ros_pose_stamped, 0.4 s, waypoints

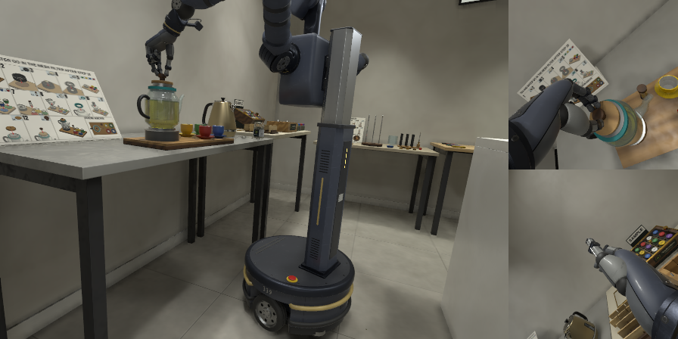R 389 -547 1170, 36 93 8, 90 -37 23, 0, tips 64 96 80, 23 80 105, 5 84 111, -13 79 106, -32 68 91. L 310 567 1062, 1 0 -100, -98 -20 -1, 20, tips 15 -28 126, 24 -63 126, 7 -63 127, -10 -40 65, -21 -39 59. Base. Camera -601 1156 931, 61 -77 -19, -77 -63 7
right_pose: {position: {x: 0.3886, y: -0.5475, z: 1.1696}, orientation: {x: -0.512, y: -0.443, z: -0.651, w: 0.343}}
right_gripper: {position: 0.0000}
right_thumb: {thumb_x: 0.0645, thumb_y: 0.0958, thumb_z: 0.0801}
right_index: {index_x: 0.0227, index_y: 0.0799, index_z: 0.1051}
right_middle: {middle_x: 0.0047, middle_y: 0.0841, middle_z: 0.1112}
right_ring: {ring_x: -0.0129, ring_y: 0.0785, ring_z: 0.1058}
right_little: {little_x: -0.0321, little_y: 0.0683, little_z: 0.0912}
left_pose: {position: {x: 0.3105, y: 0.5665, z: 1.0622}, orientation: {x: -0.775, y: 0.632, z: -0.006, w: 0.002}}
left_gripper: {position: 0.0203}
left_thumb: {thumb_x: 0.0154, thumb_y: -0.0276, thumb_z: 0.1258}
left_index: {index_x: 0.0244, index_y: -0.0627, index_z: 0.1262}
left_middle: {middle_x: 0.0067, middle_y: -0.0632, middle_z: 0.1268}
left_ring: {ring_x: -0.0095, ring_y: -0.0404, ring_z: 0.0654}
left_little: {little_x: -0.0213, little_y: -0.0393, little_z: 0.0592}
base: {forward: 0.0000, left: 0.0000, turn_left: 0.000}

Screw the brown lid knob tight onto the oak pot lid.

right_pose: {position: {x: 0.3886, y: -0.5474, z: 1.1695}, orientation: {x: -0.512, y: -0.443, z: -0.651, w: 0.343}}
right_thumb: {thumb_x: 0.0645, thumb_y: 0.0959, thumb_z: 0.0800}
right_index: {index_x: 0.0227, index_y: 0.0800, index_z: 0.1051}
right_middle: {middle_x: 0.0048, middle_y: 0.0840, middle_z: 0.1115}
right_ring: {ring_x: -0.0129, ring_y: 0.0780, ring_z: 0.1062}
right_little: {little_x: -0.0321, little_y: 0.0684, little_z: 0.0912}
left_pose: {position: {x: 0.3099, y: 0.5659, z: 1.0571}, orientation: {x: -0.720, y: 0.694, z: -0.007, w: 0.003}}
left_gripper: {position: 0.0034}
left_thumb: {thumb_x: 0.0154, thumb_y: -0.0375, thumb_z: 0.1227}
left_index: {index_x: 0.0235, index_y: -0.0580, index_z: 0.1245}
left_middle: {middle_x: 0.0064, middle_y: -0.0591, middle_z: 0.1247}
left_ring: {ring_x: -0.0105, ring_y: -0.0404, ring_z: 0.0620}
left_little: {little_x: -0.0213, little_y: -0.0393, little_z: 0.0572}
